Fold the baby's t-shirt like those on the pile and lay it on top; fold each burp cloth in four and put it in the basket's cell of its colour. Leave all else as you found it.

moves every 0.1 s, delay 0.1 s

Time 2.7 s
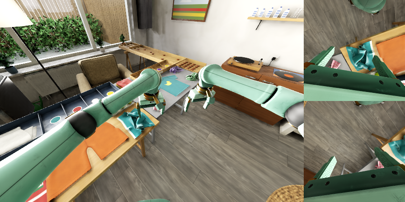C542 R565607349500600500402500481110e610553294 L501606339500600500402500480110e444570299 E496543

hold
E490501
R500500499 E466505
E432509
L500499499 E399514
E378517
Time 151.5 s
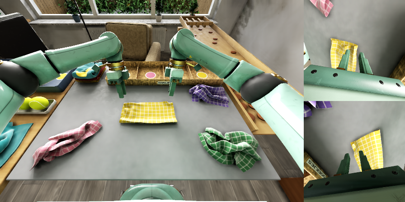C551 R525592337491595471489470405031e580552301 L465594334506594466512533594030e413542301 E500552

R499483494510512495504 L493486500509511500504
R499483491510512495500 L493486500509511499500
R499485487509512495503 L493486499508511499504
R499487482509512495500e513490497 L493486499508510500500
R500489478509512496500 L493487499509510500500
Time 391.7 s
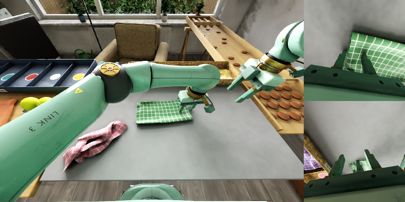C551 R586578321482598500500500400057e632539260 L544608321496600504401497486036e478540296 E500552

L497502499500501501490
L496502499500501502490
L497502500500500501497
L497502500500500501500
L496502499500500501490
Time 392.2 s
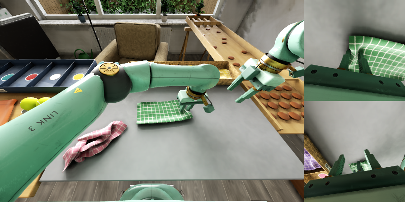C551 R586578321482598500500500400057e632539260 L543608321496600504401496486023e477540296 E500552

L496502499500500502500
L498502499500500501497
L498502500500500501500
L497502500500500501496
hold
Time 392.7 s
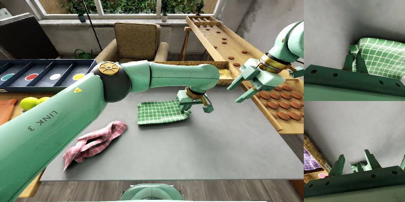C551 R586578321482598500500500400057e632539260 L542608321494600504401494487006e477540296 E500552

L497502499500500501500
L497502499
L497502499
hold
L498502500
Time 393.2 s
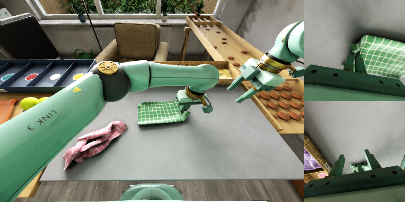C551 R586578321482598500500500400057e632539260 L541608320493600504401493487006e477540297 E500552

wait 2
L498500500500500501500
L497498500
L497494500499500498500
L497489499499500496500
L496485498499500495500
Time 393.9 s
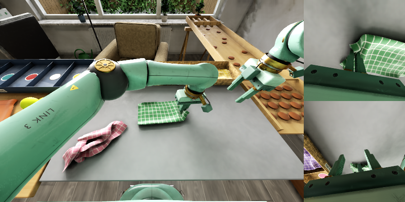C551 R586578321482598500500500400057e632539259 L540606320494600503401495487005e476539297 E500552

L494482498500500494495
L490478498499501492500
L486474498499502490500
L481473498498502489500
L479475497498501489500
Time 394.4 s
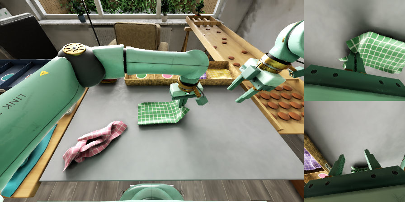C552 R586578321482598500500500400057e632539259 L535595320508600502401508489003e462533302 E500552

L478479497499501489500
L478483497500502488500
L478486497500502488500
L477489497500502488500
L477491498500502488500
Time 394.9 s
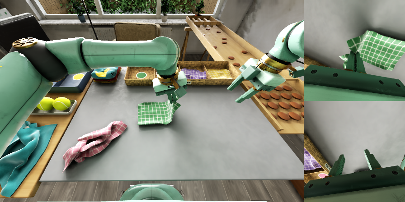C552 R586578321482598500500500400057e632539259 L524586318529596501405529491003e439532305 E500552

L478493498500502489500
L486497498
L495499499500500498500
hold
hold
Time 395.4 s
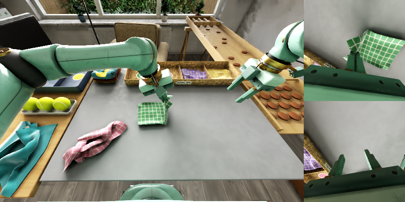C551 R586578321482598500500500400057e632539259 L516583318540591501409540493003e423536304 E500552

hold
hold
hold
L492500498500501494500
L483501497500501488500
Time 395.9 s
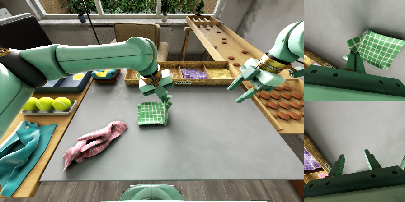C552 R586578321482598500500500400057e632539259 L516583318541591501409541493003e423536304 E500552

L477503497500500486500
L477505497500500486500
L479507498500501486500
L478509498500501486500
L477512497500500484500
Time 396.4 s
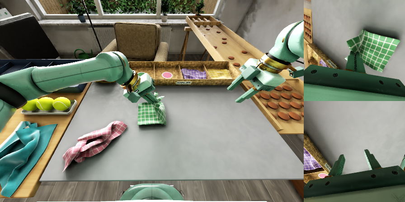C551 R586578321482598500500500400057e632539259 L505586317562578500422562494003e404548296 E500552

L476514497500500483500
L477517498500500482500
L479519498500500482500
L483519499500500485500
L488516499500500489500
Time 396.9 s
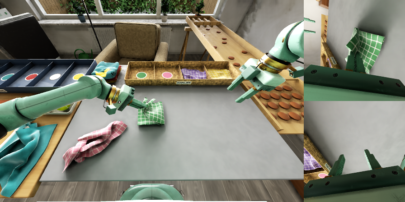C551 R586578321482598500500500400057e632539259 L493595316583556500444582494003e388564279 E500552

L494510499500500494500
hold
hold
hold
hold
L499502499500500505500
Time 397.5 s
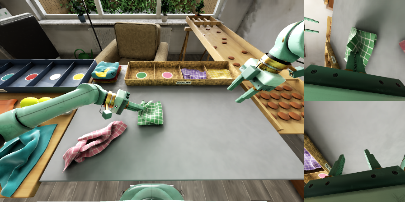C551 R586578321482598500500500400057e632539259 L490598316587550500450586494003e385569273 E500552

L498504499500500510515
L500501500500500508511
L502497500500500503507
L503494499
L503493500500500500512
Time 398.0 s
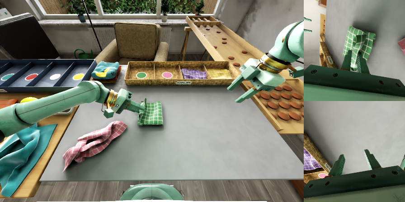C551 R586578321482598500500500400057e632539259 L490599316581558500442581494024e386566276 E500552

L503493500
L503494500
hold
L499499499
L494500499
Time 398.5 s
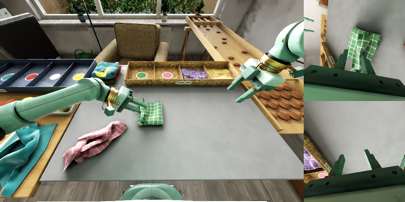C551 R586578321482598500500500400057e632539259 L492596316581558500442581494036e387565277 E500552

L489501499
L484501500
L482500500
L481496500
L483494500
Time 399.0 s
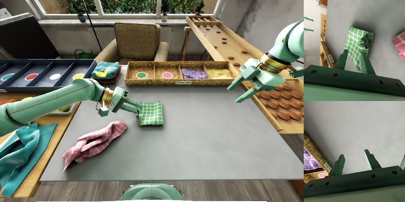C551 R586578321482598500500500400057e632539259 L486596316581558500442581494036e383564273 E500552

L489495500
hold
hold
hold
R495500497 L499498499503502502500
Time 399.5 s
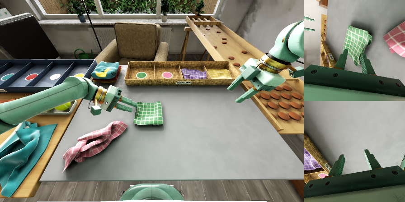C551 R586578321482598500500500400057e632539259 L481595316581558500442581494036e380562271 E500552

R489500495 L498495498505505504505
R482500494 L497492497507508506500
R478500493 L498490497509509508500
R476501493 L498490497510510509500
R476501493 L498491496510510509500
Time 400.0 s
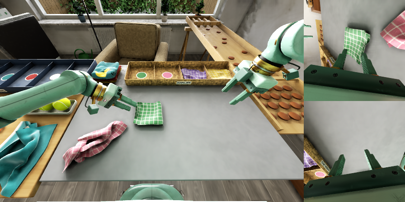C552 R578579318483598500500500400057e632539261 L480591315575566499435575510041e381560273 E500552

R475502493 L498492496510510508500
R475502492 L498492496510510508505
R475502492 L498494497510510508500
R475502493 L499496497510510508500
R475503493 L499497497509511508500
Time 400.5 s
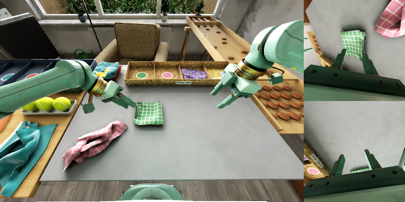C551 R565580315483598500500500400057e629540267 L479588314565576499429561535046e382555277 E500552

R476503493 L499498496509512507500
R476503494 L499499496508513507500
R475503494 L500500495507513507505
R475504494 L502499495507513507500
R476504494 L503499495507514506500
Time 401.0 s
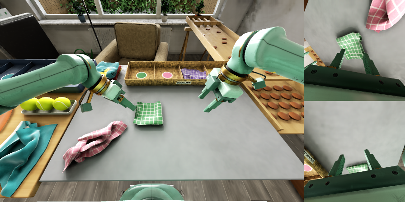C552 R552582312483598500500500400057e624541274 L479588312554584498433545559051e385552281 E500552

R475503494 L503499495507514506500
R475503495 L504499495506513506500
R476504496501500500500 L504500495507513507500
R476505495e485507514 L505500495507514507504
R476505495502500501500 L505499495507514506500
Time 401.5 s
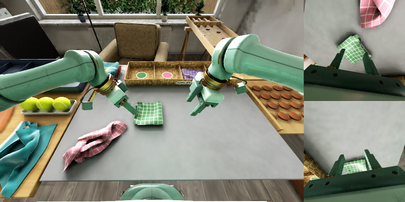C552 R539584309483599500500500400057e616542282 L481588309543590497446529579051e390550286 E500552

R475506495 L505499496507513506503
R476507496 L505500496507513506500
R476507497501500500500 L505500496507513507504
R476507497 L505500496506513506500
R476507497501500500500 L506501496506514506500
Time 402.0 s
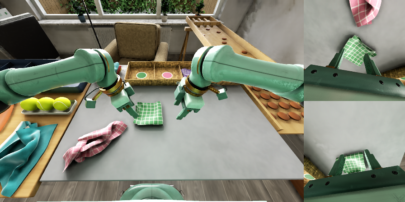C552 R527588308483598502500502400057e607545290 L483588307532595499464513593055e396548291 E500552

R476508497 L506504495506514506500
R476509497502501501500 L506507495506514506500
R476508497 L507509496506514506504
R477508497 L507510496506514506500
R482507498501500500500 L506509497505511505497
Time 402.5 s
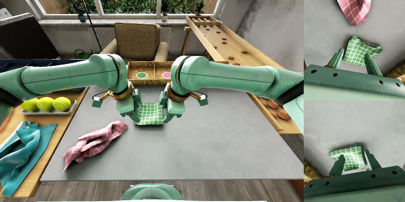C551 R514593306482598504499504400057e596547296 L486592305522598502488500599059e403547295 E500552

R487505498 L504507498503507503500
R493501498 L503503499502504501500
hold
hold
hold
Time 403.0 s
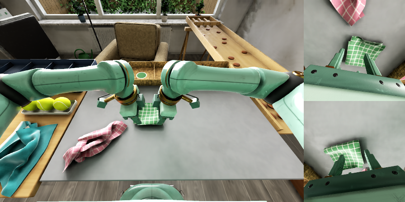C551 R509595306482598505499505400057e590548298 L488594305519598505499495600056e407548297 E500552

R500500500
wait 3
R500503499 L500503499
R500507499 L500508499
R501512500 L500512499
R501514501 L500514500
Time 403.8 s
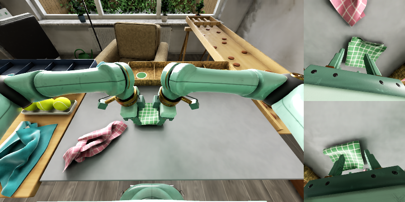C551 R509597306482598505499505400057e591550298 L488596305519598505498496600056e407549297 E500552

R501515500 L501515500
R501516500e501516496 L501516500
R501516500 L501516500
R501515500 L501516500
R501512500 L501512500
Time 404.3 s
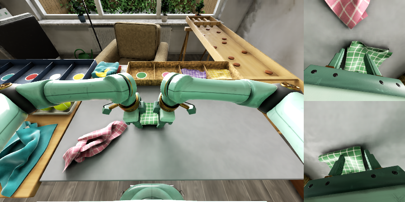C552 R510605306482598505499505400057e591557296 L488605305519598505498496600056e407555296 E500552

R501509500500500500493 L500508500500500501493
R500505500 L500504500
R500502501500500500493 L500501500500500500493
R500502501 L500501501
R500502501500500500490 L500501502501500500490
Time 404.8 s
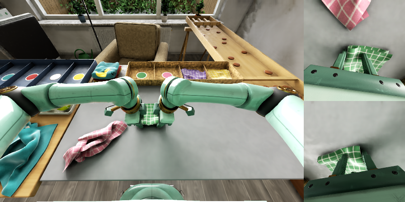C551 R510608307482598506499506400043e591559296 L489608305518598505498495600043e408558295 E500552

R500502501500500500490 L500501502501499500490
R500502501500500500493 L500501501500499500493
L500501502
R500502502500500500490 L500501502500500500493
R500502502500501500490
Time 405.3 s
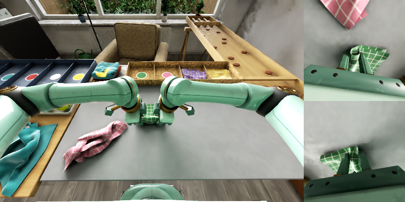C551 R510608308482598507499506400018e591559296 L489607307518598506498494600019e408558296 E500552

R500502502500501500494 L500501501500500500492
R500502502 L500501502
R500503502500500500493 L500502502500500500496
R500502502500500500493 L499502502
R500502502 L499502502
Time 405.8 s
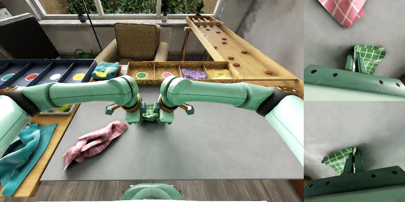C551 R510608309482598507499507400005e591559296 L489607307518598507498494600007e408558296 E500552

L499502502
R500502502 L499502502
R500502502
hold
hold
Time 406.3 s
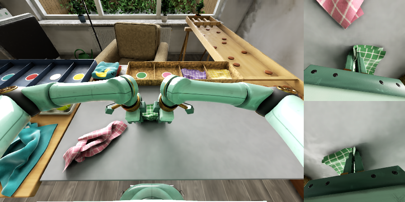C551 R510608310482598507499507400005e591559296 L489607308518598507498494600007e408558296 E500552

hold
R500501500 L499501501
R500500500 L499500501
R500498501 L500498501
R501495501498500500500 L500494501499500500500
R501491502496499500500 L499490502497501500500
R500487504496499500500 L499486504495501500500
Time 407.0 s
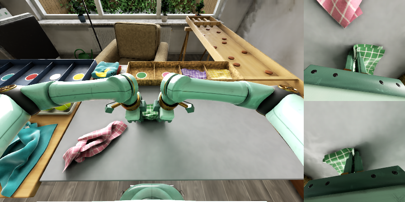C551 R510606310482598505499505400004e591558296 L489606308518598505498495600007e408557296 E500552

R499484506496499500500 L499484505496500500500
R499481509500500500495 L499480508500500500500
R498477512504501500500 L498477511504500500500
R496474514506501499500 L495474515506499500500
R495471517507501499500 L493472517507498500500
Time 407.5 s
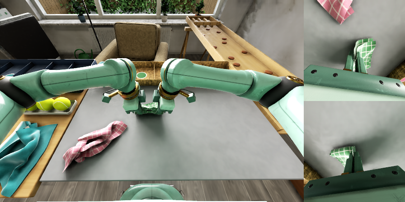C551 R509597315482598505499505400003e590552298 L488596313519598505498496600007e408550297 E500552

R494470519507501500500 L493471519507498500500
R494471520507502500500 L494471520507499501500
R494473522507502500500 L494473522507499501500
R493474523508501500500e490488504 L493474523507499500500
R492475523508501500500e489490504 L492475524507499500500
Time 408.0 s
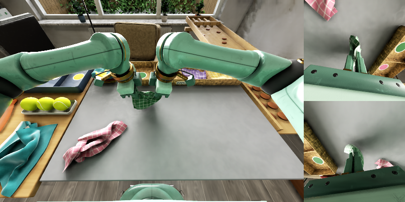C551 R506582325483597517497517401003e586542301 L485582324518597517496483598007e406541298 E500552

R492475524507501500500 L491475525507499500500
R491475527507501500500 L491475527507498500500
R491475529507501500500 L491476528507498500500
R490475530508502500500 L490477530507499500500
R490477528507502500500 L490478529507499500500
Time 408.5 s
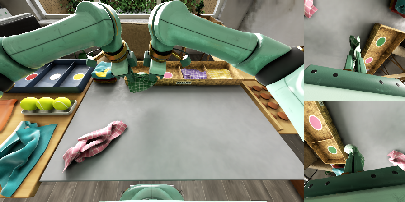C552 R502569339483594529495528404003e579535303 L480569338518594529494472596007e406535297 E500552

R493485518505501500500 L493486519
hold
hold
L500499499
R500500500
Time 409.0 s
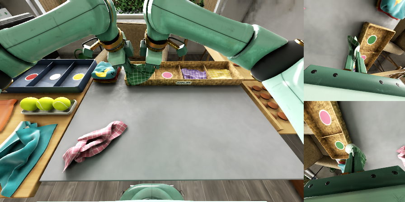C551 R499564345484593534494534406003e574532304 L478565344518593534493467594007e406534297 E500552

hold
hold
hold
hold
hold
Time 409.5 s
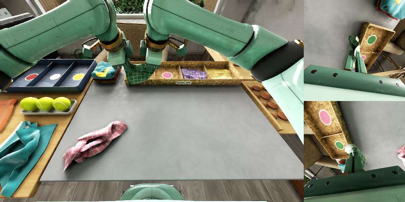C552 R499564346484593534494534406003e574532304 L478565344518593534493467594007e406534297 E500552

hold
hold
hold
hold
hold
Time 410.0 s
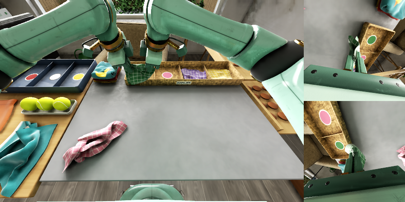C552 R499564346484593534494534406003e574532304 L478565344518593534493467594007e406534297 E500552

hold
hold
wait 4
R499498509504500500500 L498499509504499500500
R497498518507501500500 L497498518507499500500
R496498524508502500500 L496498524508499501500
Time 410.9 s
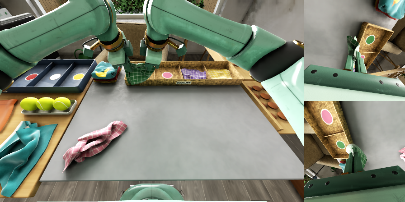C551 R499564348484591537494536407003e574533304 L478564347517591537492464593007e406534297 E500552

R496498525509502500500 L496497524508498501500
R497497526509501501500 L497497525509498500500
R497498527509501501500 L497497526509499500500
R498498528509502500500 L497498528509499500500
R498499529509502500500 L498498529509498500500
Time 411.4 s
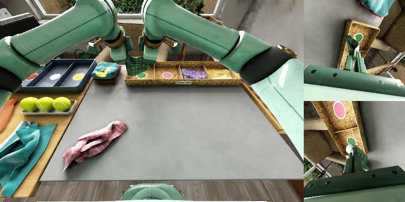C551 R497563362485585550491549413003e569535305 L476564360516585550490451587007e408537298 E500552

R499498530509501500500 L498497529509498500500
R500498531510501500500 L499498530509499500500
R500499534511502500500 L499500533510498500500
R500501536512502500500 L500501536512498500500
R500504539512502500500 L500504538513498500500
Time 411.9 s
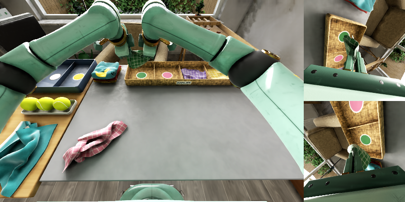C551 R497563378487576563489562423003e564538305 L475564377514576563488438578007e413541300 E500552

R501507540512502500500 L500507539512498500500
R500509538513502500500 L499509538512498500500
R500511534513502500500 L500511535512498500500
R500514530510502500500 L500514530510498500500
R500517526507501500500 L499518526508499500500
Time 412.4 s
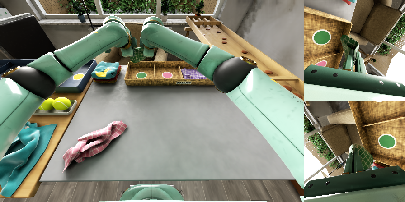C552 R497568397489562578486576437003e555542304 L476569396512563577485424564007e421547302 E500552

R500520521506501500500 L499521521507499500500
R501520515506501500500 L500522515505499500500
R501518507503500500500 L501518507
R500515500499500500500 L501515499500500500500
R500513495498500500500 L500513495498500500500
